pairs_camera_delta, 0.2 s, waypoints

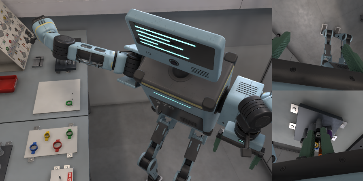R -477 -216 1526, 18 71 68, -64 -44 63, 14. L 318 215 838, -3 75 66, -85 -37 38, 110. Base. Camera 951, 3 -75 -66

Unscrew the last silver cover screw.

R: position x=+0 y=-1 z=+2 rotation rx=+4.1 ry=+17.7 rz=+17.2 grip=+10 | L: position x=+0 y=+0 z=+0 | base forward=+0 left=+0 turn_left=+0.0
